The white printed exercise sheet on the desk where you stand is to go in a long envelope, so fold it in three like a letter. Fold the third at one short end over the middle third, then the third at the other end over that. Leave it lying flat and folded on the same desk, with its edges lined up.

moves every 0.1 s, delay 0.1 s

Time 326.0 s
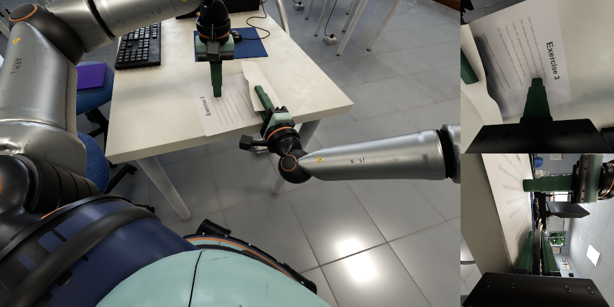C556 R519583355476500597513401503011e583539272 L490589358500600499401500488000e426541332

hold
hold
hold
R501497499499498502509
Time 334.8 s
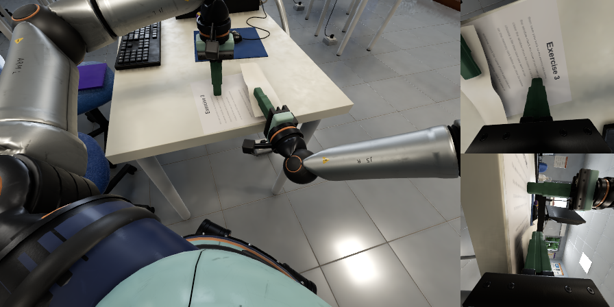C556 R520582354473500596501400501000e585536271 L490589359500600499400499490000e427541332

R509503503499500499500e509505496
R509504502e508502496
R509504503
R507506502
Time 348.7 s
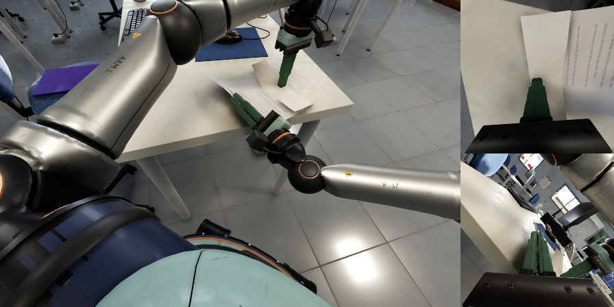C556 R504576340448500585567439541002e600561261 L537589368500600500415500447000e477539331

R509492506485500524500
R510492507485500524500
R511493507485500525500
R512495507485500525500
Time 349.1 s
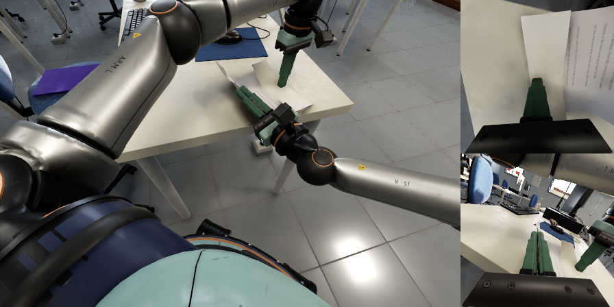C556 R508572343447500585583478551002e602567257 L537589368500600500415500447000e477539331

R512497508485500525500
R513499508485500524500
R514500509485500524500
R514500509485500524500
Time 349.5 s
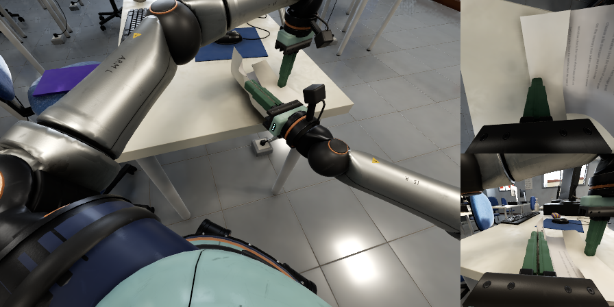C556 R513571346447500585583522551002e603574254 L537589368500600500415500447000e477539331

R514500509486500522500
R515500510486500521500
R514501509487500520500
R513502509489500519500
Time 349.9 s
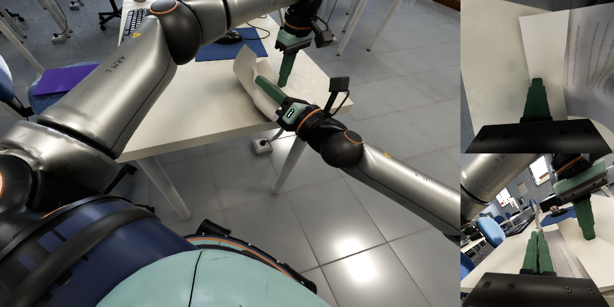C556 R520571350447500585569559543002e604577251 L537589368500600500415500447000e477539331

R513504509490500517500
R514507509490500515500
R514510508490500514500
R512510507492500513500
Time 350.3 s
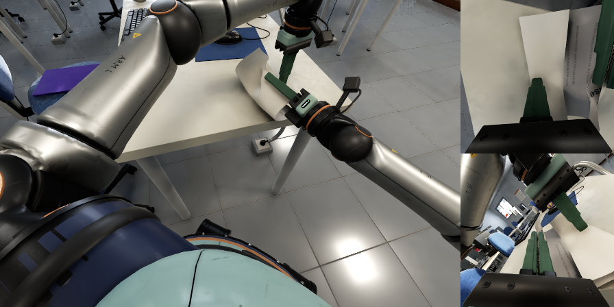C556 R526573353447500585551580532002e604580249 L537589368500600500415500447000e477539331

R506507504495500508500
R501503502
hold
hold
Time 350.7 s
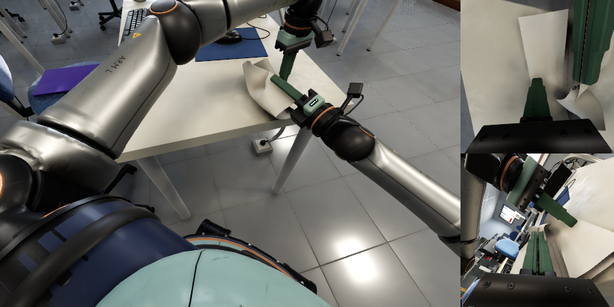C556 R528575355448499585542587527002e603581248 L537589368500600500415500447000e477539331

hold
hold
R494496496503500494500
R489492493507500488500
R487492492509500486500
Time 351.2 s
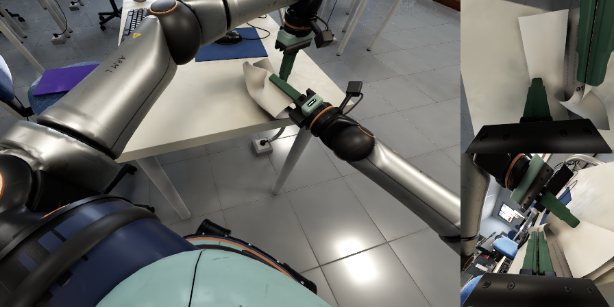C556 R526573353448500585550581531002e604580249 L537589368500600500415500447000e477539331

R487493492509500485500
R487496492510500483500
R487498492511500481500
R486500492512500480500
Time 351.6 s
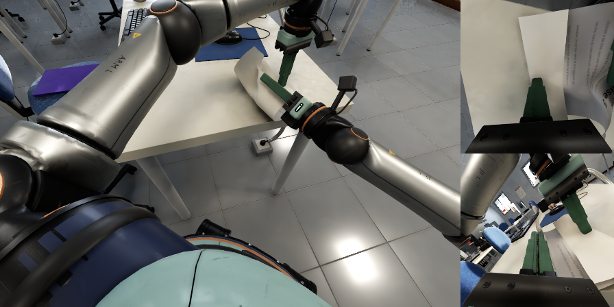C556 R520571350448500585568560542002e604577251 L537589368500600500415500447000e477539331

R486501492513500479500
R485501492514500478500
R485501491515500477500
R487501492515500476500
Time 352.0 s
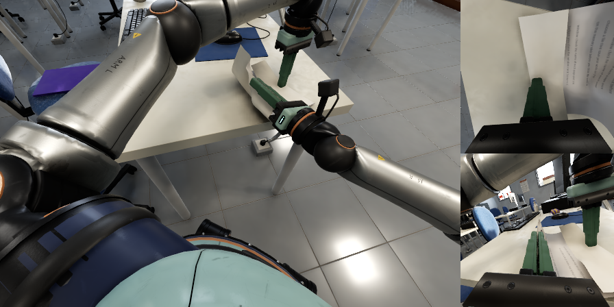C556 R513571346448499585583524551002e603573254 L537589368500600500415500447000e477539331

R488502493515500476500
R488503493515500475500
R488505493515500475500
R489507494514500476500
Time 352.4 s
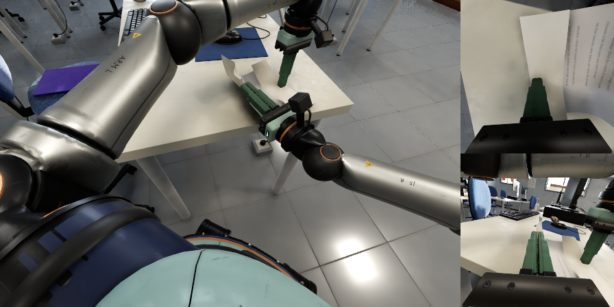C556 R508572343448499585583480551002e602567258 L537589368500600500415500447000e477539331

R490508494515500475500
R491509495515500476500
R493509496514500478500
R496505498509500486500
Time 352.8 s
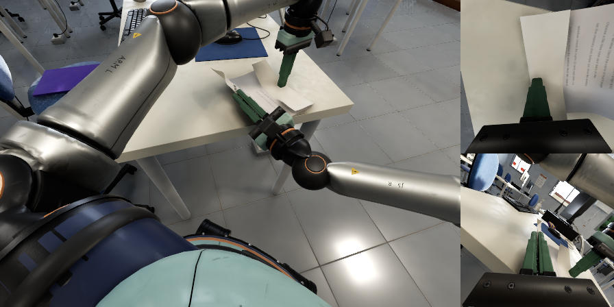C556 R504576340447499585569441542002e599561262 L537589368500600500415500447000e477539331

hold
hold
hold
hold
R502499501496500505500
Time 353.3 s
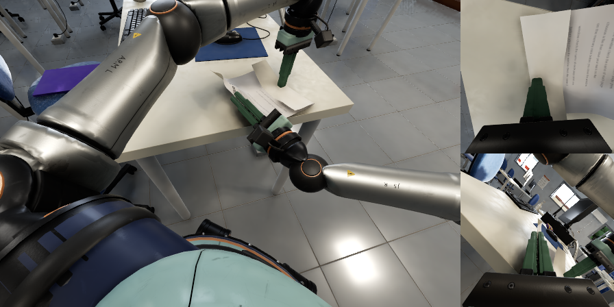C556 R504576340447499585566437541002e599560262 L537589368500600500415500447000e477539331

R503497503493500510500
R504496503493500512500
R504496503493500512500
R505496503492500512500
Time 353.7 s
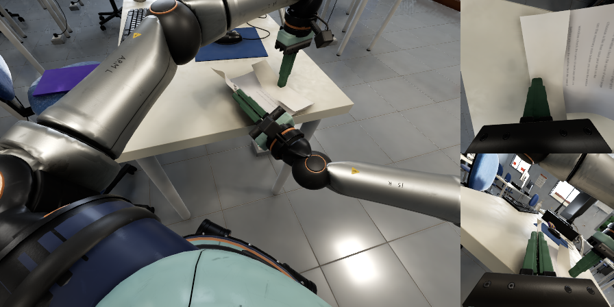C556 R505574341447500585575453546002e600563260 L537589368500600500415500447000e477539331

R505496503492500513500
R505496503492500513500
R505497504492500512500
R505497504492500512500
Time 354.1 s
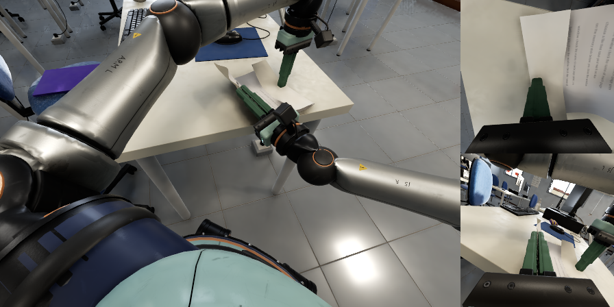C556 R507573342447500585582474551002e602565258 L537589368500600500415500447000e477539331

R506498504493500513500
R506498504492500513500
R506498504492500512500
R506498504492500512500
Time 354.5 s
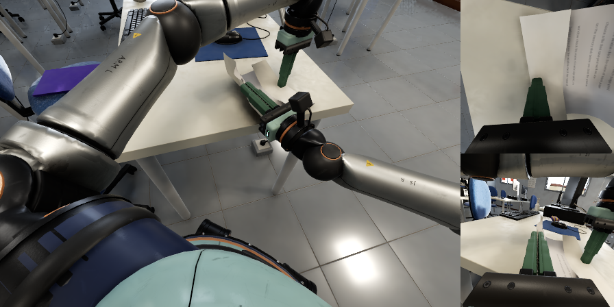C556 R510571344447500585585497553002e602569256 L537589368500600500415500447000e477539331

R507500504493500512500
R506500504493500512500
R506500504493500512500
R504500503495500507500
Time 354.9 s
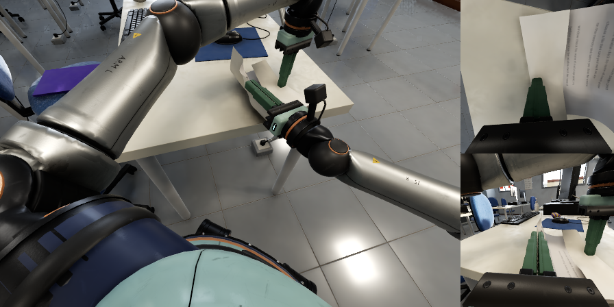C556 R512571345447500585584518552002e603572254 L537589368500600500415500447000e477539331

hold
hold
hold
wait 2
R494501497506500490500
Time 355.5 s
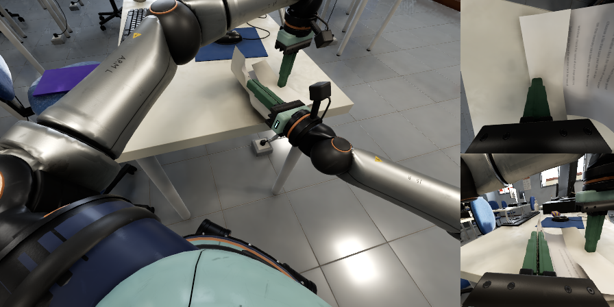C556 R513571346447500585583520551002e603572254 L537589368500600500415500447000e477539331

R489502494513500480500
R488503493515500476500
R489505493515500475500
R489507493515500475500
